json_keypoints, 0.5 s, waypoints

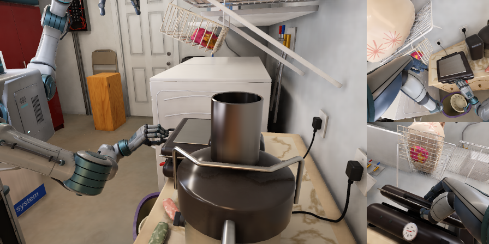R 520 121 109, 96 11 -27, 29 -11 95, 26, tips 15 27 122, 21 68 123, 4 69 123, -12 68 120, -28 70 107. L 407 147 560, 0 0 -100, -100 -3 0, 93, tips 15 10 122, 21 -103 119, 4 -105 123, -13 -106 119, -28 -102 98. Camera 490 -742 479, 12 93 -34, 99 -14 -3
{"right": {"points": [405.3, 107.6, 141.7, 513.4, 123.2, 86.9, 526.5, 118.0, 130.7], "thumb": [14.8, 27.1, 122.2], "index": [20.9, 67.6, 123.3], "middle": [4.0, 68.7, 123.1], "ring": [-12.1, 67.8, 119.6], "little": [-28.0, 70.2, 107.3]}, "left": {"points": [407.2, 146.5, 680.4, 350.7, 144.7, 560.3, 463.8, 148.4, 560.4], "thumb": [15.0, 9.7, 122.0], "index": [21.3, -103.4, 119.1], "middle": [4.0, -104.9, 122.9], "ring": [-12.6, -105.6, 119.4], "little": [-28.3, -101.5, 98.4]}}

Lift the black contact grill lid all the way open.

{"right": {"points": [409.3, 107.0, 141.9, 518.0, 122.4, 89.1, 529.9, 117.8, 128.5], "thumb": [14.8, 30.3, 122.1], "index": [21.0, 63.0, 122.9], "middle": [4.0, 65.0, 123.0], "ring": [-12.6, 64.4, 119.6], "little": [-28.0, 66.6, 107.3]}, "left": {"points": [407.2, 146.4, 680.4, 350.7, 144.5, 560.4, 463.7, 148.2, 560.4]}}
